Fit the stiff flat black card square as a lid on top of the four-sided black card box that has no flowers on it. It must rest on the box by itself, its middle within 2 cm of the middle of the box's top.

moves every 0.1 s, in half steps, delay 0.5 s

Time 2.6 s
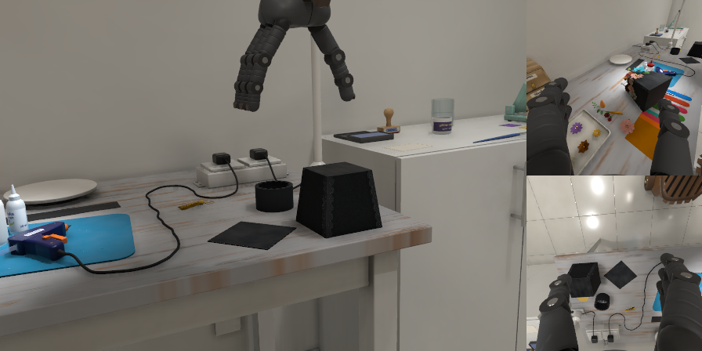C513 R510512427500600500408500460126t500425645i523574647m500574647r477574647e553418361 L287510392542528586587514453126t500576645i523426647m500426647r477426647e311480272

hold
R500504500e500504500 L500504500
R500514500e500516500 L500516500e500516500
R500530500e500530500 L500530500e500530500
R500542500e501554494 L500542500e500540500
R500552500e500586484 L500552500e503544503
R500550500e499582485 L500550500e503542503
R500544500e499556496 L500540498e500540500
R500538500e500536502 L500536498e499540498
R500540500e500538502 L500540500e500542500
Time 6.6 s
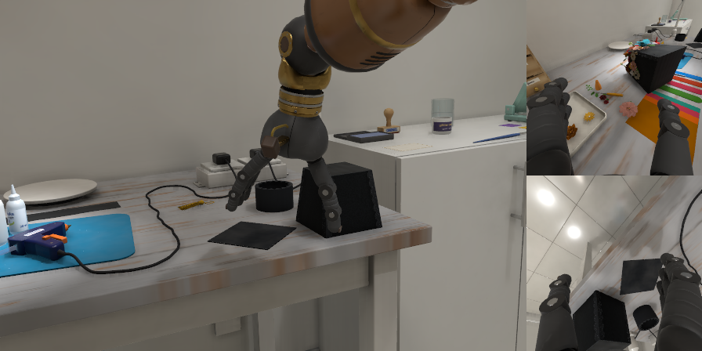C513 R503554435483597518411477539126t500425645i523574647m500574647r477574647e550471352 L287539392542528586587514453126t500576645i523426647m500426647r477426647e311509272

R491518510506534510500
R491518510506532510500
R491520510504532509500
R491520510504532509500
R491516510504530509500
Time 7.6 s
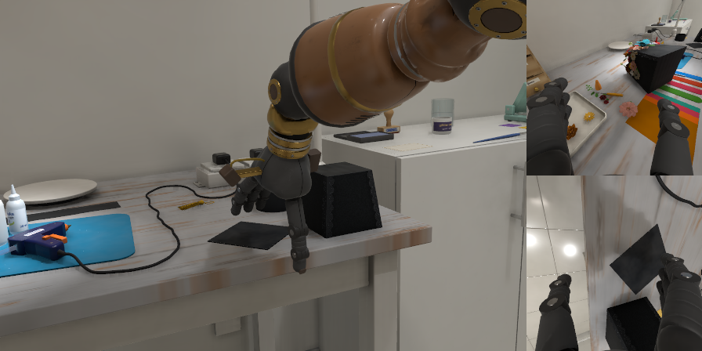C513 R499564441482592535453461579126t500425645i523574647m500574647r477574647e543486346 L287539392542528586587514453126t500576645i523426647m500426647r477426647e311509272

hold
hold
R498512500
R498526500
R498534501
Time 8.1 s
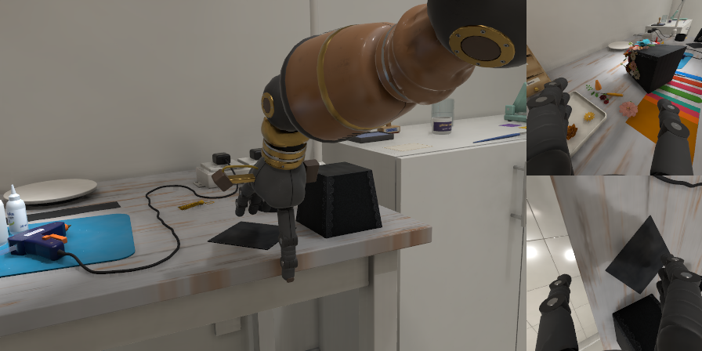C513 R498566443484591539466458584126t500425645i523574647m500574647r477574647e540491344 L287539392542528586587514453126t500576645i523426647m500426647r477426647e311509272

R500536502
R500532500
R499524498
R497512489500504500500
R497506479498510500500
R496504468498516500500
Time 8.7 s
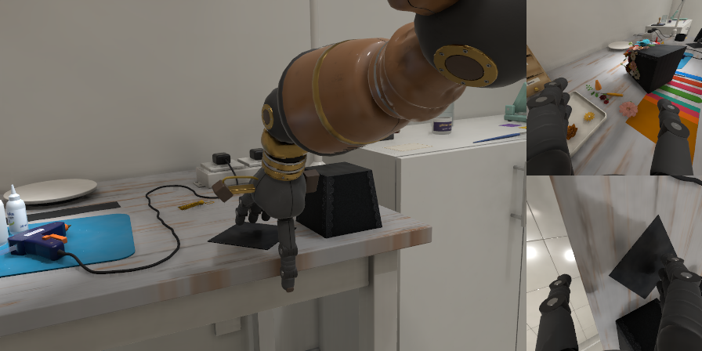C513 R497572443484590539466457584126t500425645i523574647m500574647r477574647e535497343 L287539392542528586587514453126t500576645i523426647m500426647r477426647e311509272

R495504455499520498500i500497501m500497501r500497501
R491504446499524498500r500496502
R489504444496528499500i500496502m500496502r500495502
R489504444496528499500i500496502m500495502
R489504446498528500500i500495502
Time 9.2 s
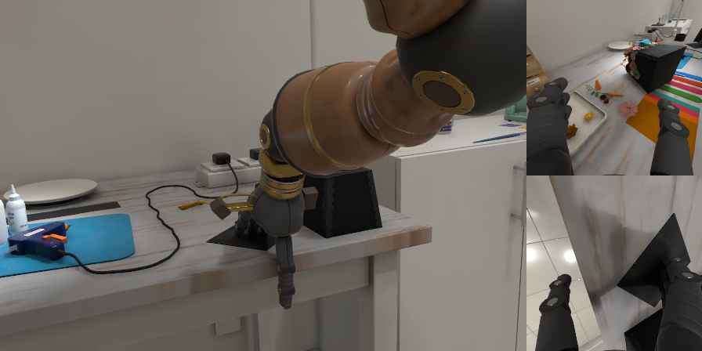C513 R497576441485590541470457585126t500425645i523576646m500576646r477576646e535498340 L287539392542528586587514453126t500576645i523426647m500426647r477426647e311509272

R492504451498524500500m500494502r500494502
R494504457496520499500i500495502
R496504468496516501500i500495502
R497502479496512501500m500495502r500495502
R499494487m500495502r500495502
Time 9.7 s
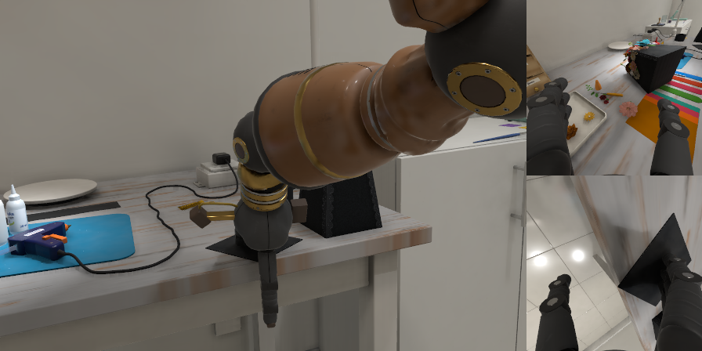C513 R494576429495590543488457589126t500424645i523576646m500576646r477576646e536498332 L287539392542528586587514453126t500576645i523426647m500426647r477426647e311509272

R501484494r500495502
R502472499
R500466500i500501500m500501500r500501500
R500478498i500503499m500503499r500503499
hold
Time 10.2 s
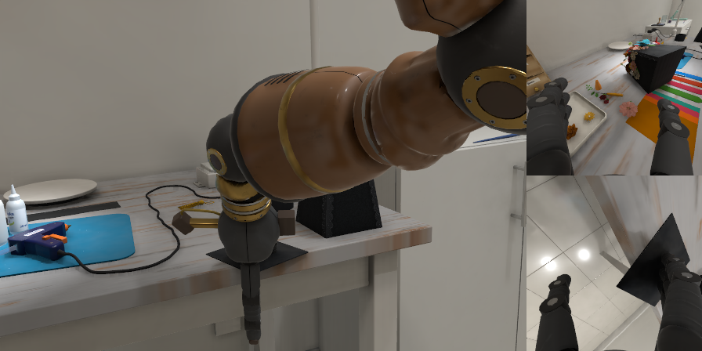C513 R492576419501590543504456590126t500424645i523574647m500574646r477575646e536499325 L287539392542528586587514453126t500576645i523426647m500426647r477426647e311509272

Rm500502499r500502499
hold
R500500500502500500500t500504500i500496500m500497500r500497500
R506500500506496500500t500512500i500489500m500488500r500489500
R513500497512490501500r500489500
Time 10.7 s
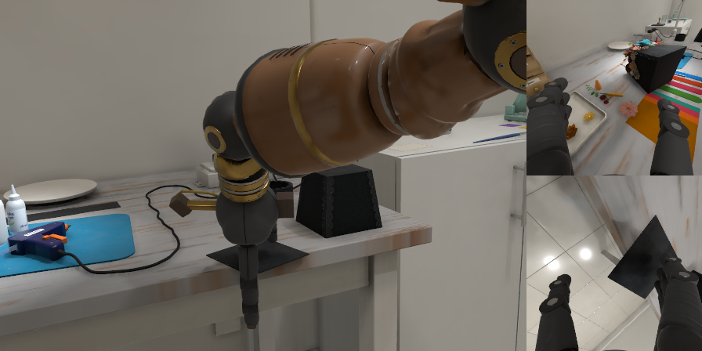C513 R492570419502591542504458591126t500424645i523572648m500572648r477572648e540494328 L287539392542528586587514453126t500576645i523426647m500426647r477426647e311509272

R522500495519482507500t500510499i500490499m500490499r500490499
R527500492522476512500t500507499i500490499m500490499r500490499
R528500495519472515500t500506500i500490500m500489500r500489500
R526502496515470516500t500506500i500489500m500488500r500488500
R524502496513468516500t500507500i500488500m500488500r500488500
R521502497511468515500t500508500i500489500m500488500r500488500
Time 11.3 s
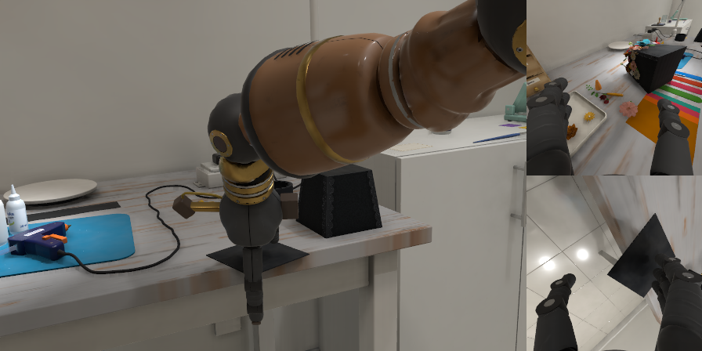C513 R494570418499588548500452588109t500435645i523563647m500562647r477563647e546487327 L287539392542528586587514453126t500576645i523426647m500426647r477426647e311509272

R519500499512470517500t500508500i500489500m500488500r500488500
R515502498516472520500t500509500i500488500m500488500r500488500
R514502495520478517500t500510500i500488500m500488500r500488500
R511502497525484515500t500510500i500488500m500488500r500488500
R510500500532488514500t500510500i500488500m500488500r500488500
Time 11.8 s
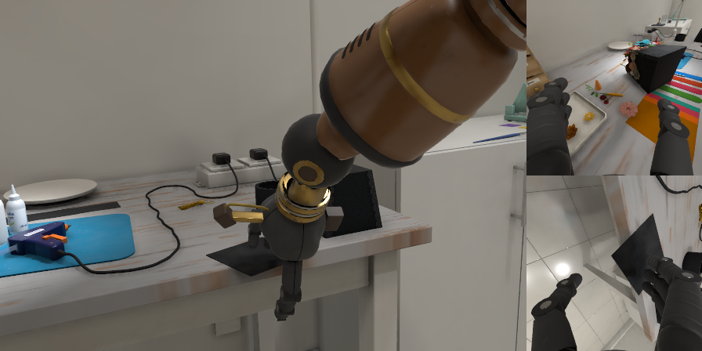C513 R501570417473578557485438577085t500444645i523547647m500546647r477547647e556467334 L287539392542528586587514453126t500576645i523426647m500426647r477426647e311509272

R508502502534490513500t500510500i500488500m500488500r500488500
R506504501534494511500t500511500i500494500m500495500r500495500
R505504505534496513500t500512500i500494500m500495500r500495500
R502504507536496513500t500512500i500496500r500497500
R498504508536496513500t500513500
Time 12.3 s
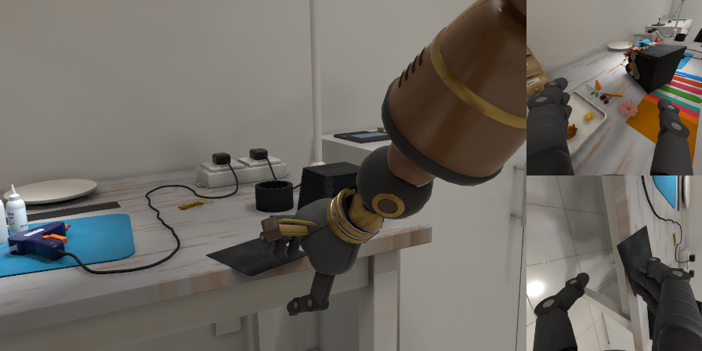C513 R504570417451563560480425563059t500454645i523533647m500531647r477531647e556469330 L287539392542528586587514453126t500576645i523426647m500426647r477426647e311509272

R493504511534496513500t500503499i500497499m500498499r500497499
R492504515533496515500t500510496i500494498m500494498r500494498
R490506516533498516500t500503499i500499500m500499500r500499500
R485506517531498518500t500510497i500496499m500496499r500496499
R483502518527498515500t500515495i500494498m500494498r500494498
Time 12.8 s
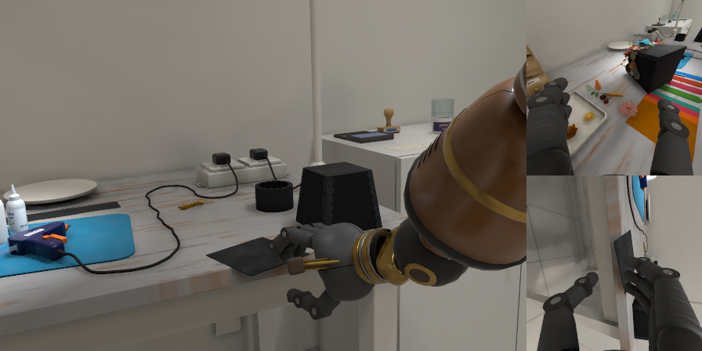C513 R505571418441535573487407534034t500469646i523521647m500520647r477521647e547486320 L287539392542528586587514453126t500576645i523426647m500426647r477426647e311509272

R485502517522500512500t500499502i500502501m500502501r500502501
R491502510513500507500t500497502i500504501
R497500503505500503500
hold
hold
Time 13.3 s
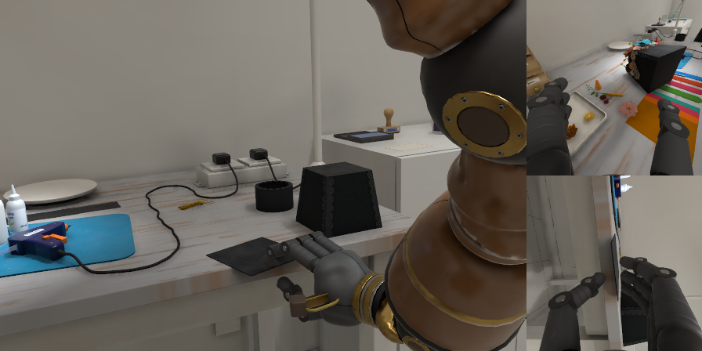C513 R502571422436503577500400503020t500478644i523517646m500517646r477517646e531504323 L287539392542528586587514453126t500576645i523426647m500426647r477426647e311509272

Rt500502501i500497500m500496500r500496500
Rt500503501i500495500m500495500r500494500
Rt500504501m500494500
Rt500505500i500495500m500494500r500494500
Rt500505500i500495500m500494500r500494500
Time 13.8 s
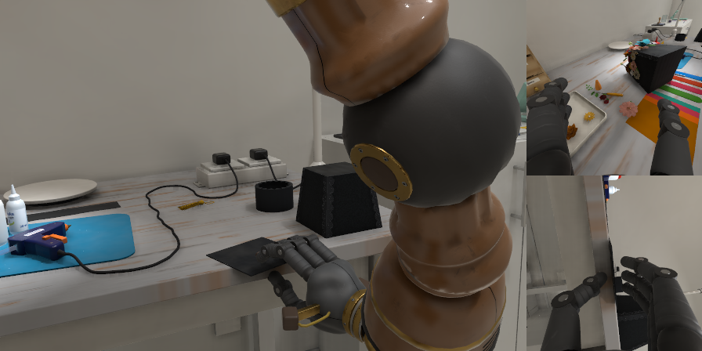C513 R500571424436490576506400492020t500480644i523519646m500518647r477518647e523510329 L287539392542528586587514453126t500576645i523426647m500426647r477426647e311509272

Rt500506500i500495500m500494500r500494500
Rt500505500i500495500m500494500r500494500
Rt500505500i500495500m500495500r500495500
R500498500t500506500i500495500
R502486500t500501499i500498500m500499499r500498499
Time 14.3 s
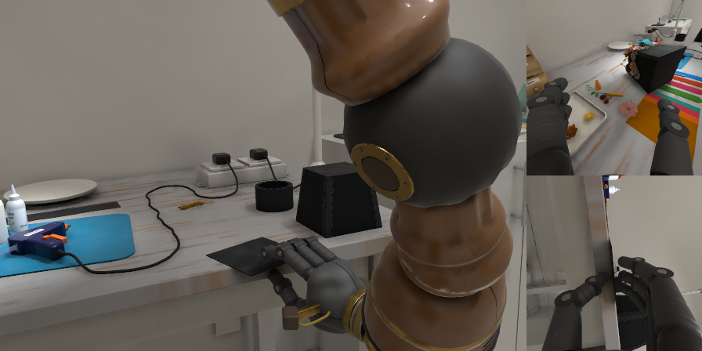C513 R500571424436490576506400492012t500483645i523514647m500513647r477513647e523510328 L287539392542528586587514453126t500576645i523426647m500426647r477426647e311509272

R507472504500502500500t500507496i500498498m500495497r500495497
R512456509500504500500t500514492i500494496m500491495r500491495
R516440512500506500500t500521489i500490495m500488495r500489495
R519424515500508500500t500519490
R522414520500510500500r500491496
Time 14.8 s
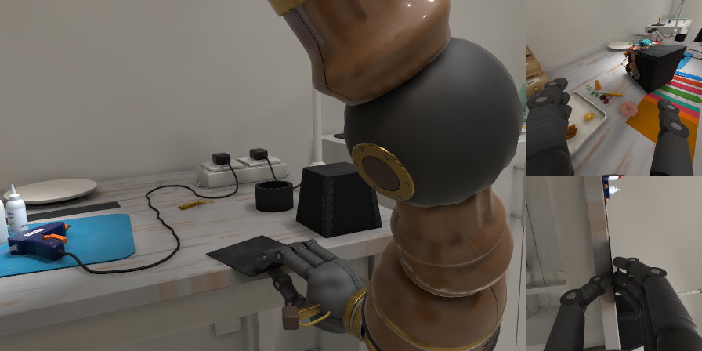C513 R500571424436490576506400492000t500489645i523507647m500506647r477506648e523510328 L287539392542528586587514453126t500576645i523426647m500426647r477426647e311509272

R527418525502512500500m500489495
R534428531501512502500
R543444542500514502500
R553462550500514500500
R562482557502516500500
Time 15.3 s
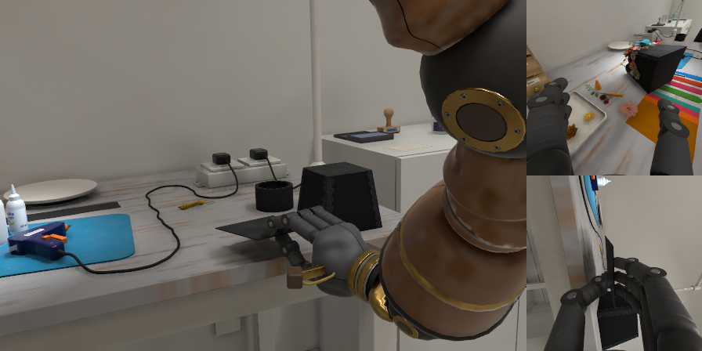C513 R504558427440491579505400493000t500491644i523506646m500505646r477504646e535500323 L287539392542528586587514453126t500576645i523426647m500426647r477426647e311509272

R566494560502516500500
R560502556502514500500
R552504548500512500500
R540504537500510500500
R529504526500508500500
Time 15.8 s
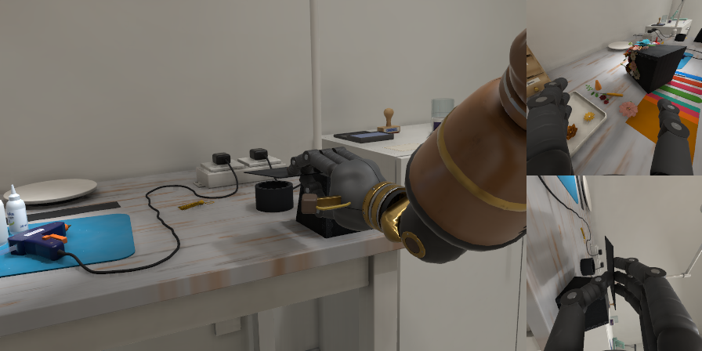C513 R516540439450491586505400492000t500491644i523506646m500505646r477504646e547485329 L287539392542528586587514453126t500576645i523426647m500426647r477426647e311509272

R516502512
R505500503
R502498500500502500500
R500500500
hold
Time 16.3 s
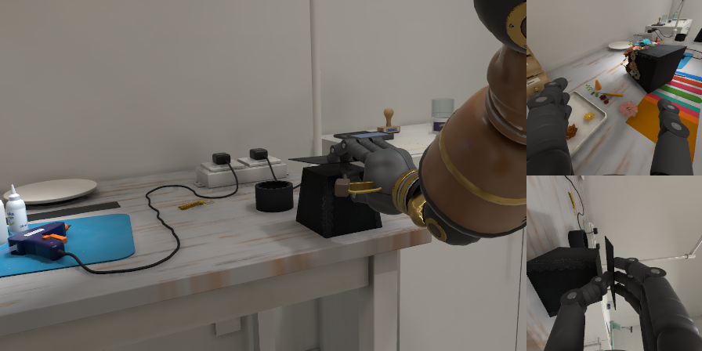C513 R530541451459490591504400491000t500491644i523506646m500505646r477504646e543489335 L287539392542528586587514453126t500576645i523426647m500426647r477426647e311509272

R500506500502500500500
R502514500
R502520500504498501500
R502520500503498503500
R500518500503498503500
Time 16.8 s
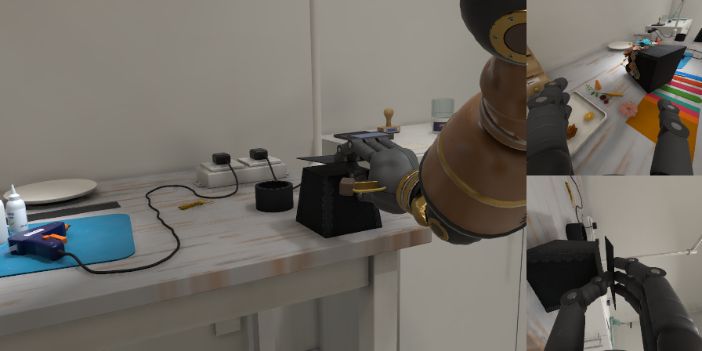C513 R532541453461490592504400491000t500491644i523506646m500505646r477504646e542490336 L287539392542528586587514453126t500576645i523426647m500426647r477426647e311509272

R500516498
R500510498502500500500
hold
hold
hold
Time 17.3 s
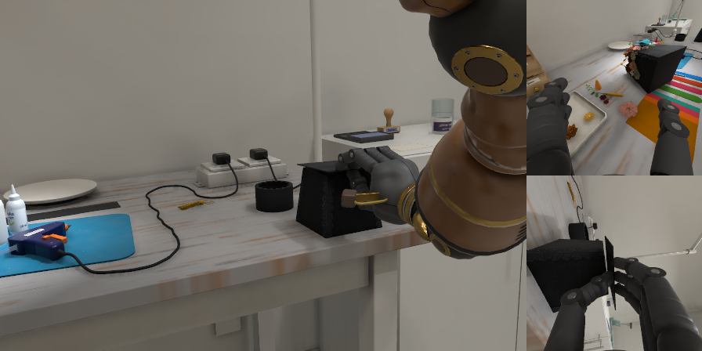C513 R532545453461488591505401489000t500491644i523506646m500505646r477504646e538496338 L287539392542528586587514453126t500576645i523426647m500426647r477426647e311509272

Rt500510495i500496498m500493497r500494497
Rt500501500i500499500m500499500r500499500
Rt500499500i500501500m500501500r500501500
Rt500498500i500503500m500503500r500503500
Rt500497500i500504500m500504500r500504500
Rt500494500i500506500m500508500r500508500
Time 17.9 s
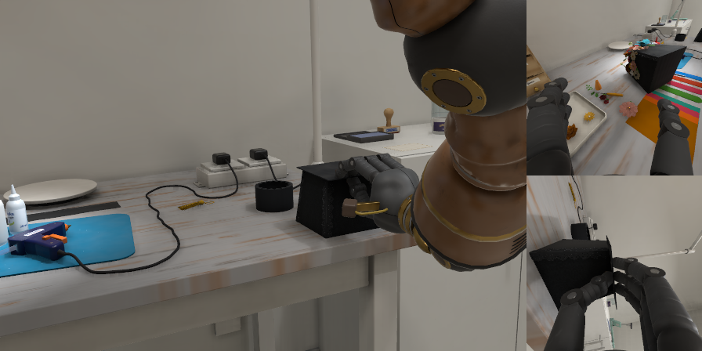C513 R532547453460486591506401487000t500491644i523505645m500505646r477505646e535498339 L287539392542528586587514453126t500576645i523426647m500426647r477426647e311509272

Ri500506501
Rt500497500
hold
Ri500502500
hold
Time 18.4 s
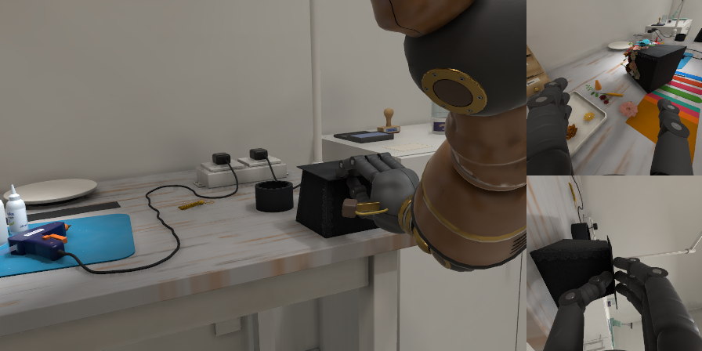C513 R532547453461486591506401487002t500488645i523509646m500508647r477508647e535498339 L287539392542528586587514453126t500576645i523426647m500426647r477426647e311509272

hold
R505498489t500493500i500507500m500507500r500507500
R511498474t500484500i500516500m500516500r500516500
R516496459t500484500i500516500m500516500r500516500
R521496448
R524496444
R524496446
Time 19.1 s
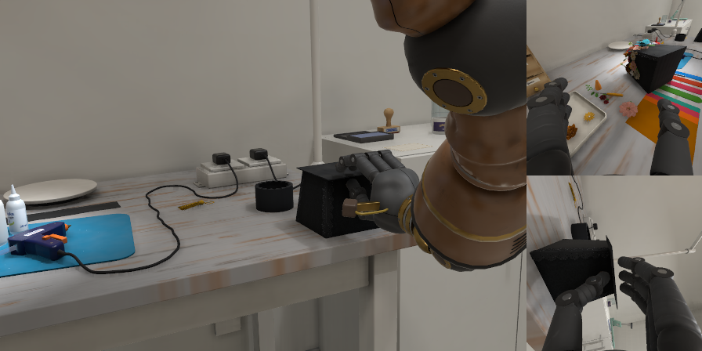C513 R532547453461486591506401487012t500484645i523515646m500514647r477515647e535498339 L287539392542528586587514453126t500576645i523426647m500426647r477426647e311509272

R519496457
R514498468
R506496483
hold
hold
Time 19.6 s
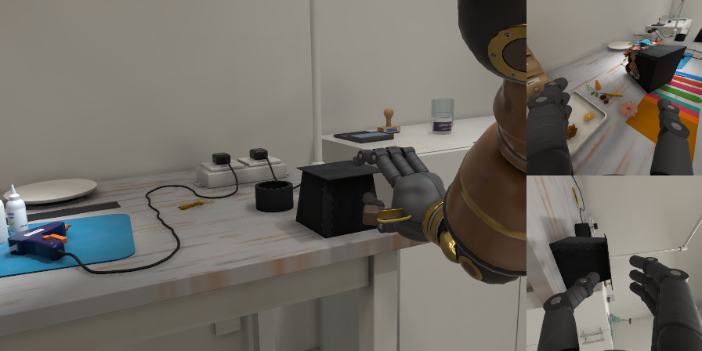C513 R538546439461486591506401487045t500468645i523531646m500531647r477531647e542492330 L287539392542528586587514453126t500576645i523426647m500426647r477426647e311509272

L501498496
R503500497500500500500 L502498500
L503500505
L503500505
L500498500
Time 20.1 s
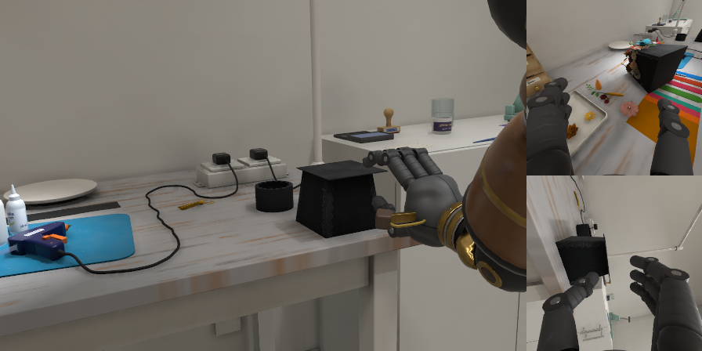C513 R540546435460486591506401487046t500468645i523531646m500531647r477531647e544490329 L287539392542528586587514453126t500576645i523426647m500426647r477426647e311509272

R500498500 L497498497
R500500500
R498500501 L498500500
hold
hold
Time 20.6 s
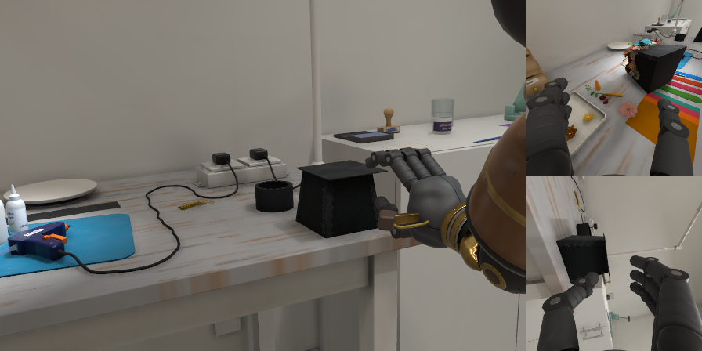C513 R540546435460486591506401487046t500468645i523531646m500531647r477531647e544490328 L288539393543528586587514452126t500576645i523426647m500426647r477426647e311509273

hold
hold
hold
hold
L500498498
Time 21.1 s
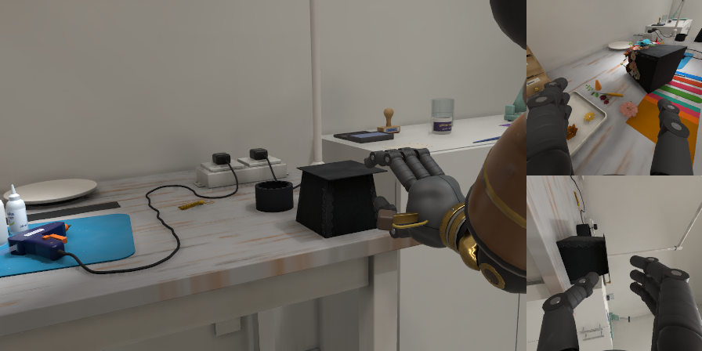C513 R540546435460486591506401487046t500468645i523531646m500531647r477531647e544490328 L287539393542528586587514453126t500576645i523426647m500426647r477426647e311509272

hold
R500500500 L500500498
hold
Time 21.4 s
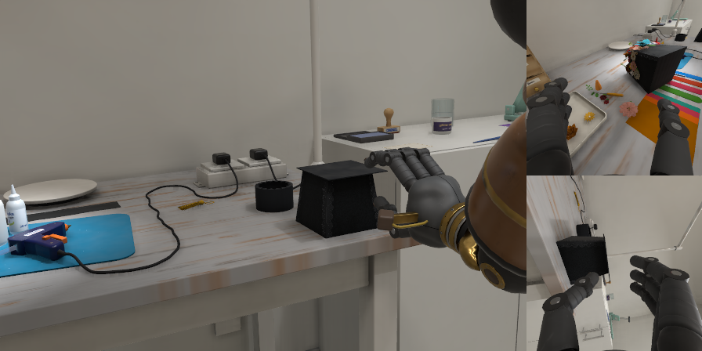C513 R540546435460486591506401487046t500468645i523531646m500531647r477531647e544490328 L287539392542528586587514453126t500576645i523426647m500426647r477426647e311509272

hold
hold
R503498497
hold
hold
R498500500
R498500501
L500500500
hold
L500500500
R498498500
hold
R503498497 L501498502
hold
L501500504
R502500500 L501500502
hold
hold
L499498498
hold
hold
L500500498
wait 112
done
